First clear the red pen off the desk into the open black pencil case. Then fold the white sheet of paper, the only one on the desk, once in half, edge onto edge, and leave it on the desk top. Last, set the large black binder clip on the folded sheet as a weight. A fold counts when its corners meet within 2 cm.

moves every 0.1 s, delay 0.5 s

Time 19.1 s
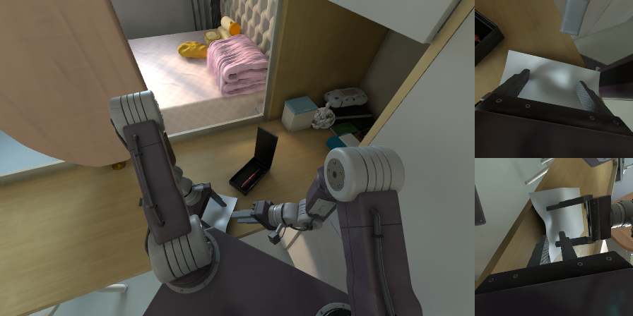C552 R496672322424562521440421517024e548567298 L480688326552584485473500404098e445567334

hold
R493510499500500501516
R485520499500501501500
R480523499
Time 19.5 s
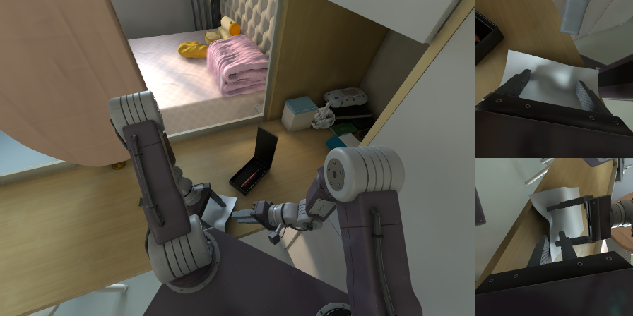C552 R496672322424562521440421517024e548567298 L480688326552584485473500404098e445567334

R481519501
R482512502
R483505503
R484501504
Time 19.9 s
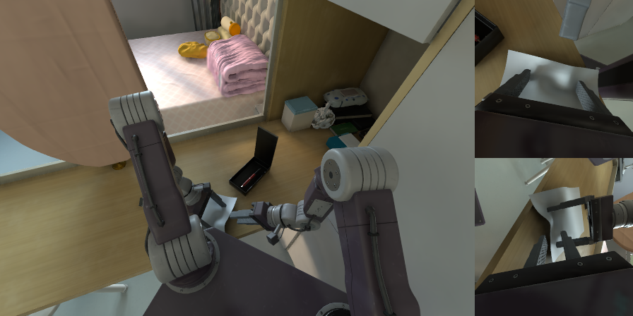C552 R493675322424561521441421517040e547569299 L480688326552584485473500404098e445567334

R486500504
R491500502
hold
hold
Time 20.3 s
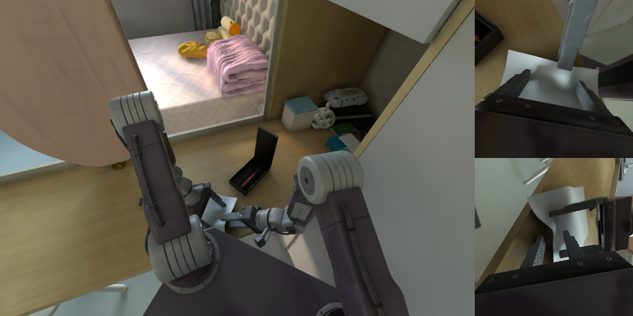C552 R486682322424561522441421517040e539577303 L480688326552584485473500404098e445567334

hold
hold
L498497500500500501506
L495492501
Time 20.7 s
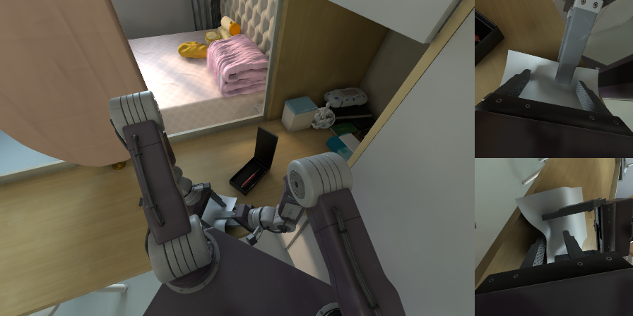C552 R480682324424561522441421517040e535578302 L480688326553584485473500404098e445567334

L489487503
L480484505
L468488508500500502500
L459493512501500503500
L456498513501500505500
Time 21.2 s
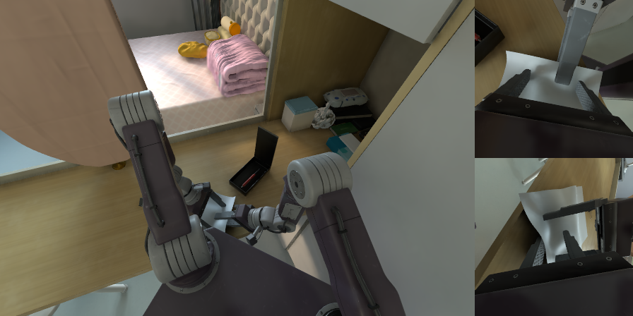C552 R481683324424561522441421517040e535578302 L479687326552584485473500404098e445566333

L457501513501500505500
L466503510501501505500
L477502507
L488501503
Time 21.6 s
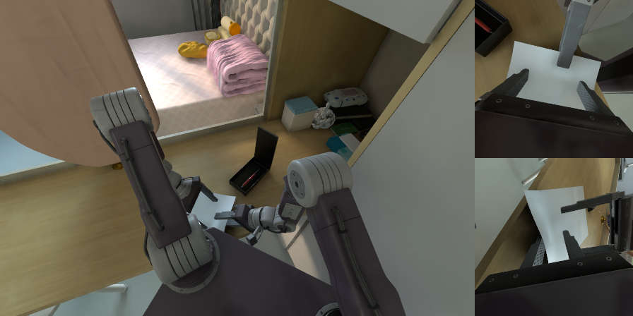C552 R481682324424561522441421517040e535578302 L469682329551585486473500404104e442562328

L496500501500500501500
hold
hold
hold
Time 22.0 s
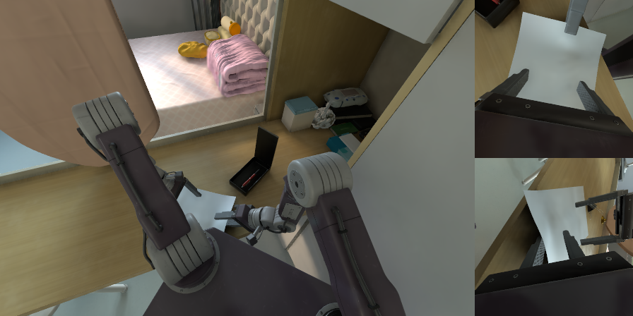C552 R481682323424561522441421517040e535578302 L453682334546588487472500404104e436562324

L500505498
L499511497
L499513497501500500500
L499511498
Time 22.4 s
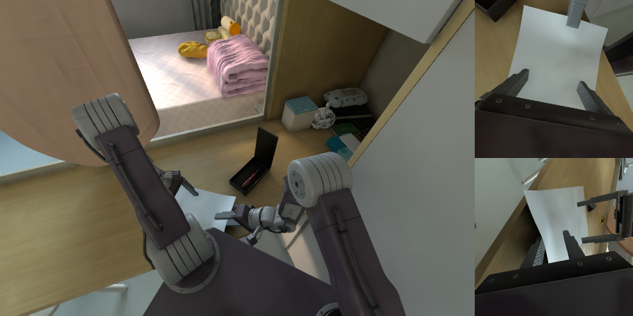C552 R481682323424561522441421517040e535578302 L451682335545588487472500404104e435563324

hold
L500501499
hold
hold
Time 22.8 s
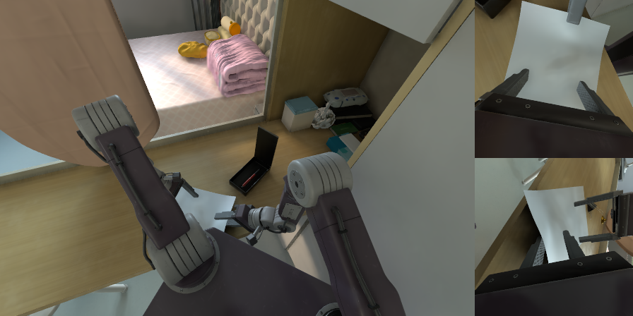C552 R481682323424561522441421517040e535578302 L451685334545588487472500404104e434565325

L501500500
L501501500
L501502499
L500503499
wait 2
R496493503
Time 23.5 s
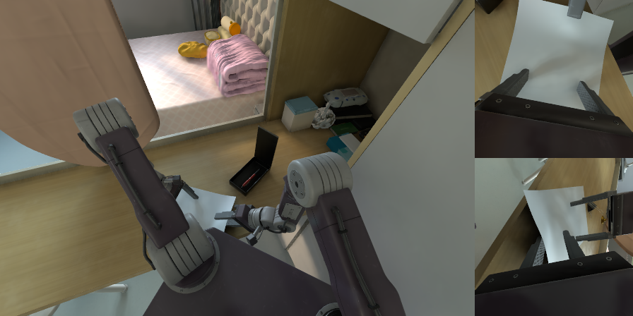C552 R481682323424561522441421517040e535578302 L451688334545588487472500404104e432567326

R492486507
R490482510 L501502499
R490482510
R490483509
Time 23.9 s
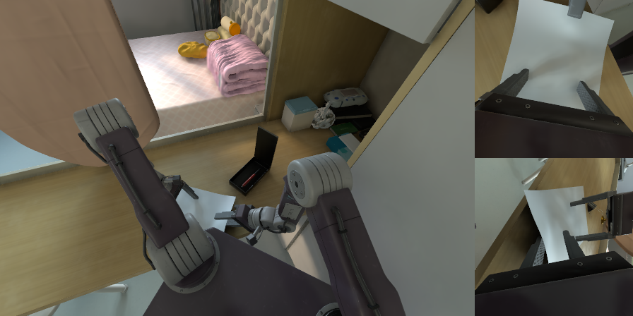C552 R481683324424561522441421517040e534578302 L450688334545588487472500404104e432567327

R492484508500500499500
R495490504
hold
hold
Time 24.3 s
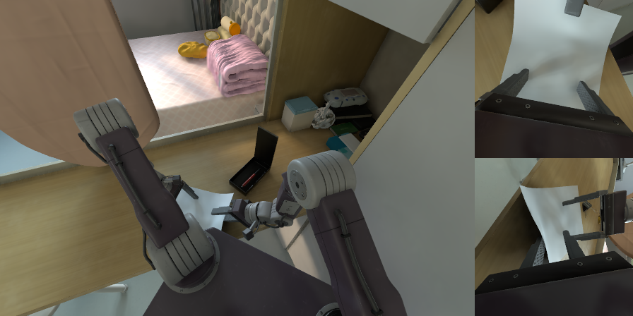C552 R477677327424561522441421517040e534574300 L450688334545588487472500404104e432567327

hold
hold
hold
R490485501500499501540
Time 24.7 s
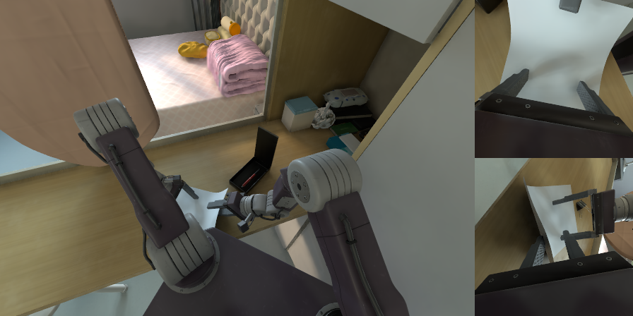C552 R475672329425562522440422517040e533569296 L450688334545588487472500404104e432567327

R480473503501499501540
R484478502501500501540
R494491501499501501538
R502499505492506503500
R505502510485512505500
R507503512480517506500
